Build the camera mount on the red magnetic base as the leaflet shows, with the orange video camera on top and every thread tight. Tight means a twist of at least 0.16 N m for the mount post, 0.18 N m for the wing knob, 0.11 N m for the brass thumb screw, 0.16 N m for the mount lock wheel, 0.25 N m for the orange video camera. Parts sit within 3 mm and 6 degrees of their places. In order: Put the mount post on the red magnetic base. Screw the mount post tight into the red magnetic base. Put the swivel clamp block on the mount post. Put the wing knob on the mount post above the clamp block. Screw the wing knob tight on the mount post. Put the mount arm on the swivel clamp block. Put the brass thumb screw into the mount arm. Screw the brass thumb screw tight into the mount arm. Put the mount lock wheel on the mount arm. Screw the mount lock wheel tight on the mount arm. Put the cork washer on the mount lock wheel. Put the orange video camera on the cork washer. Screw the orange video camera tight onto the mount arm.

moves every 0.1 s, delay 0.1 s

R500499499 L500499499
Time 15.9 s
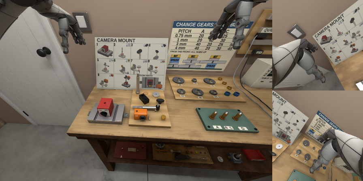C540 R578522346500600500506500600104t509490633i525612635m507613635r489613631e636522286 L437532367500600500493500400104t509510633i525388635m507387635r489387631e375538309

R500497499 L500497499
R500491499e499492501 L500491499e501493501
R500483499e499485501 L500483498e501485501
R500476498e498480503 L500475498e502480502
R500474498e498479503 L500474498e502478502
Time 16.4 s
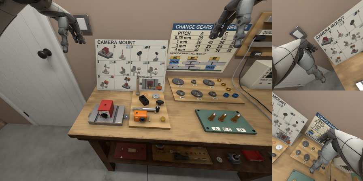C540 R578520346500600500506500600104t509490633i525612635m507613635r489613631e636522286 L437531367500600499493499400104t509510633i525388635m507387635r489387631e375538309

R499477499e499479502 L500477499e501479501
R499480499e499480501 L500479499e501481501
R500481499e499482501 L500481499e501483502
R500482499e500483501 L500482499e501484501
R500482498e500483502 L500482499e500483501
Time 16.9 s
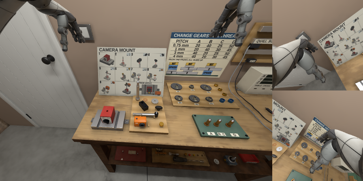C540 R578519346500600500506500600104t509490633i525612635m507613635r489613631e636521286 L437530367500600499493499400104t509510633i525388635m507387635r489387631e376538310

R500481498e501482501 L500481499e500482500
R500485499e501484500 L500485498e499485500
R500493499
hold
hold
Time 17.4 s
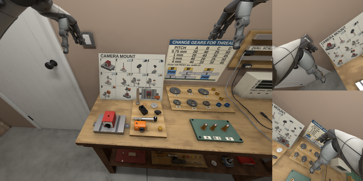C540 R578522346500600500506500600104t509490633i525612635m507613635r489613631e636522286 L437532367500600500493500400104t509510633i525388635m507387635r489387631e375538309

hold
hold
hold
B497506500
B492516500
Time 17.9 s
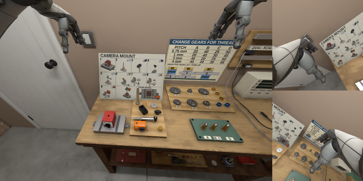C540 R578521346500600500506500600104t509490633i525612635m507613635r489613631e636521286 L437532367500600499493499400104t509510633i525388635m507387635r489387631e375538309

B486527500
B480537500
L494499497 B476546500
B473552499
B471555499
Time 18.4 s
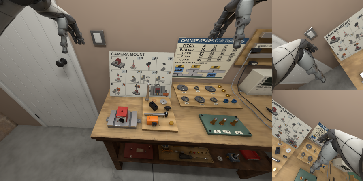C540 R578521346500600500506500600104t509490633i525612635m507613635r489613631e639521287 L436532367500600500493500400104t509510633i525388635m507387635r489387631e377538310

B470557500
B470556500
B472553500
B476547500
B480539500
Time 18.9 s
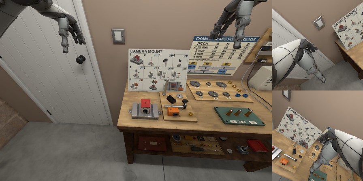C540 R578521346500600500506500600104t509490633i525612635m507613635r489613631e640521287 L437532367500600500493500400104t509510633i525388635m507387635r489387631e378538311

B484529500
B490518500
hold
hold
hold
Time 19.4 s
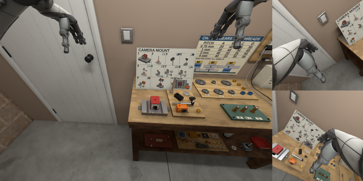C540 R579521347500600500506500600104t509490633i525612635m507613635r489613631e637522286 L437532367501600499493500400104t509510633i525388635m507387635r489387631e376538310

hold
hold
hold
hold
hold
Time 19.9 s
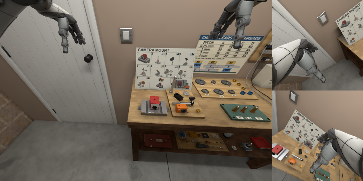C540 R578521346500600500506500600104t509490633i525612635m507613635r489613631e637521286 L437532367500600499493500400104t509510633i525388635m507387635r489387631e375538309

hold
hold
hold
Rr500498500
Rr499474500
Ri501500500r499442481
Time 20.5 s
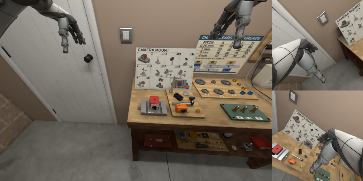C540 R578521346500600500506500600104t509490633i525612635m507613635r489611632e636521286 L437532367500600499493499400104t509510633i525388635m507387635r489387631e375538309

Rr500438454
Rr501463447
Rr502488465
Rr501498487
Rr501500493
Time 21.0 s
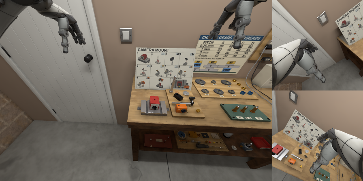C540 R578521346500600500506500600104t509490633i526612635m507613635r489543577e636521286 L437532367500600499493499400104t509510633i525388635m507387635r489387631e375538309

R500501500t501504501i500498501m500498500
R498507504500501500500t501507501i500494501m500494500r500501497e500499499
R496515510500502500500t502510500i500491500m500491500e501497497
R494523517500505500500t502510500i500492499m500490500e500497499
R493531523501507500500t502510500m500490500e497503506
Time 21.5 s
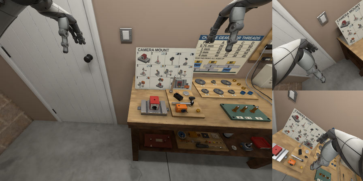C540 R577526350500600500509500600088t510499634i526603637m506605635r489544571e636521285 L437532367500600499493499400104t509510633i525388635m507387635r489387631e375538309

R491540528501510500500t502510500i500495499m500490500e493510515
R489546531501513500500t502510500i500493500m500489500e489517523
R488548533501515500500t502510500i500490500m500489500e485518527
R488548533501516500500t502510500i500490500m500489500
R488547533501516500500t502509500i500489500m500489500
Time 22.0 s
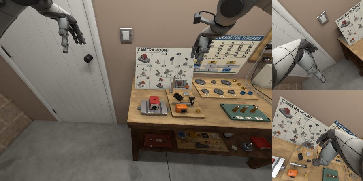C540 R572549366500600499531500595058t513515634i526591635m506588635r489544571e632526293 L437532367500600499493499400104t509510633i525388635m507387635r489387631e375538309

R488547532501515500500t501509500i500489500m500489500
R489542530501513500500t501508500i500489500m500495500
R490536527501510500500t500502500i500495500m500495500
R492530522501507500500t500502500i500495500
R493524517501505500500i500499500m500498500
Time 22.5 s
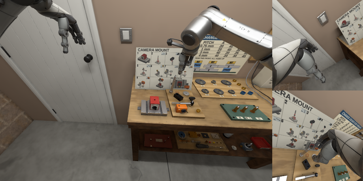C540 R567571382500600499552501586035t514525634i526577635m506576635r489544571e622535306 L437532367500600499493499400104t509510633i525388635m507387635r489387631e375538309

R495518512501504500500t501512498i499494499m500494498r500500498
R497512507t500501500i500498500m500499500r500499500
R499506502t500505499i500497499m500497499r500500499
R500501499501500500500t499496501i501501501m500503501r500500501
hold
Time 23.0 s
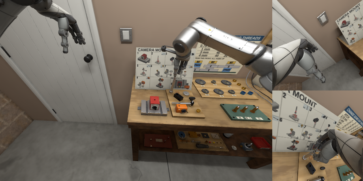C540 R565579387500600499556500583024t515531633i525572635m506571635r489543570e617539311 L437532367500600499493499400104t509510633i525388635m507387635r489387631e375538309

hold
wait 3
R501498498
hold
hold
R500500499
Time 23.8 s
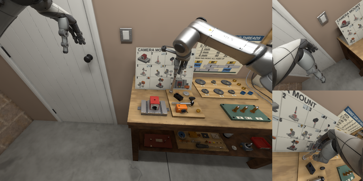C540 R565578387500600500556500583029t515528634i526573636m506574635r489543571e618539311 L437532367500600499493499400104t509510633i525388635m507387635r489387631e375538309

R501504500
R501509500
R501514500
R501518500
R501520500
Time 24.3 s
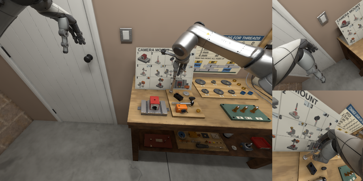C540 R565583388500600500556500583029t515528634i526573636m506574635r489543571e618541311 L437532367500600499493499400104t509510633i525388635m507387635r489387631e375538309

R501519499t500502500i500497500m500498500
R500514498t501506500i500493500m500495500
R500509498t501509500m500492500
R500505499i500493499m500490500
R500502499i500494500m500495500
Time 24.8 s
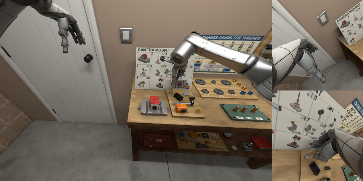C540 R565591388500600500556500583016t516535634i526567636m506568635r489543571e618545310 L437532367500600499493499400104t509510633i525388635m507387635r489387631e375538309

Rt501503500m500496500
Rt501508498i499497499m500497498r500500499
Rt502518493i498492496m500492495r500500497
Rt502523490i497490495m500490494
R500499499t501519492i498490496m500491496r500500497
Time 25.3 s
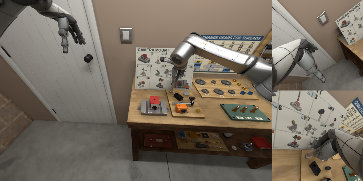C540 R565592388500600500556500583007t517540633i526563635m507563634r489543569e618545310 L437532367500600499493499400104t509510633i525388635m507387635r489387631e375538309

Rt502521492i498488496m499489496r500500497
Rt502524490i498486495m499487495r500500497
Rt502524490r500500497
R500498499t502522492i497488496m500490495r500501497
R500493498t501520492i497490496r500501497
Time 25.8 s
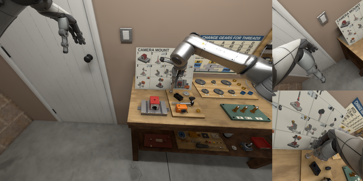C540 R565592388500600500556500583005t517540633i527561635m506562635r489544565e618546310 L437532367500600499493499400104t509510633i525388635m507387635r489387631e375538309

R499487497t501519493m500491496r500501497
R495486493500501500500t501519493r500501498
R489487488500502500500t501518493
R482486482500504500500t501518494i498490497r500502499e490498507
R476482476500505500500t501518494e488494508
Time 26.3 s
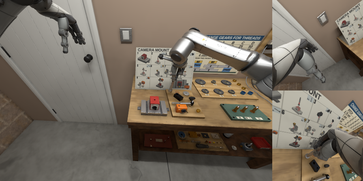C540 R562587384500600500557500582006t517540634i526562635m507562635r489545561e618543311 L437532367500600499493499400104t509510633i525388635m507387635r489387631e375538309

R471478469500508500500t501518494m499491496e483477509
R468473464500510500500t501517493i497491496e477461509
R467470462499511500500t501517493e473453507
R468471462499511500500t501517493m500492496e470451505
R470477465499509500500t500517494e471457503
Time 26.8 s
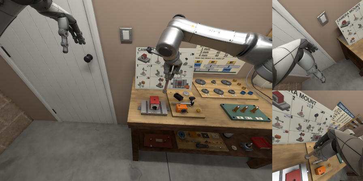C540 R546574368500600501570499571006t517540634i526562635m506562635r489547560e609528315 L437532367500600499493499400104t509510633i525388635m507387635r489387631e375538309

R471485468499506500500t500517494e471466503
R473494474t500517494e473475503
R477500480499501500500t500517494e477481502
R484503486t500517494e483488502
R490504491t500517494e488491501
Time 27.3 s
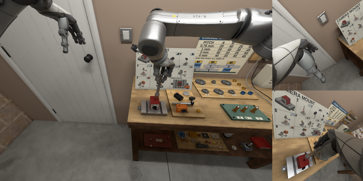C540 R531570354501600501575499566006t517540634i526562635m506562635r489547560e595511316 L437532367500600499493499400104t509510633i525388635m507387635r489387631e375538309

R496502495t500517494
Rt500517494
Rt500517494
Rt499517494
Rt499517494
R501500498t499517494
R501502498t499517494e497496499
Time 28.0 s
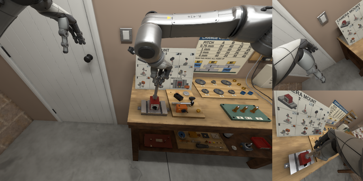C540 R529571353500600500575500566006t517540634i526562635m506562635r489547560e592509316 L437532367500600499493499400104t509510633i525388635m507387635r489387631e375538309

R501502499t499517494e496493498
R501501499t499517494e496493498
R501501498t499517494e497494498
R501501498500500500500t499517494e496495499
R502500499t499517494e496495498
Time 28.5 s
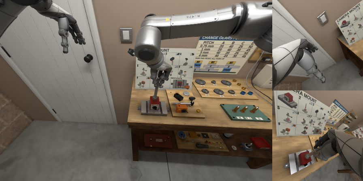C540 R529573353500600500575500566006t517540634i526562635m506562635r489547560e591505315 L437532367500600499493499400104t509510633i525388635m507387635r489387631e375538309

R501499499t499517494e500504502
Rt499517494
Rt498517494
Rt498517494
Rt498517494
